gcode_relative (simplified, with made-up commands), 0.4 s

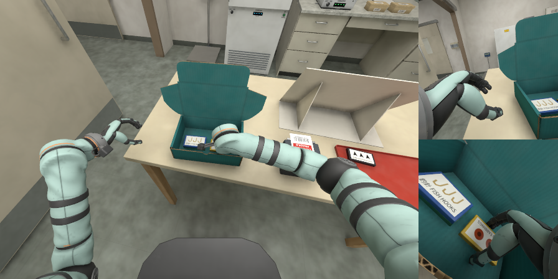R 518 -49 794, 0 0 -100, 99 -12 0, 70, tips 13 -2 104, 18 79 105, 4 81 105. L 479 234 922, 34 -58 -74, -94 -20 -27, 44, tips 12 -11 104, 18 -68 105, 3 -68 105. Base. Head 0 45. Camera 152 1 1333, 59 0 -81, 0 -100 0

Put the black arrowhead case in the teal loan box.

T1 G91 G1 X0.0 Y-0.6 Z67.7 A0.0 B0.0 C0.0 S69.7
T1 M100 (thumb) -0.1 1.4 0.9
T1 M100 (middle) 0.0 -3.9 0.1
T2 G91 G1 X0.0 Y0.0 Z0.0 A0.0 B0.0 C0.0 S44.0
